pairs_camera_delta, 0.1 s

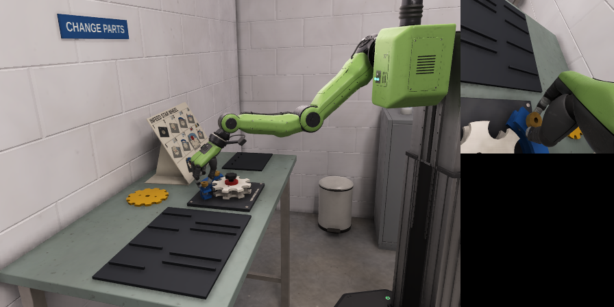R -90 99 1223, -5 90 44, -81 22 -54, 12, tips 15 28 124, 15 64 126, 7 45 66, -10 42 59. Base. Camera 512, -5 -96 -29

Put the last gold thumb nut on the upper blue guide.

position x=+1 y=+1 z=+1 rotation rx=-1.4 ry=+2.6 rz=+0.4 grip=+1 thumb thumb_x=+0 thumb_y=-1 thumb_z=+0 index index_x=+0 index_y=+1 index_z=+0 middle middle_x=+0 middle_y=+0 middle_z=-1 ring ring_x=+0 ring_y=+0 ring_z=+0 | base forward=+0 left=+0 turn_left=+0.0
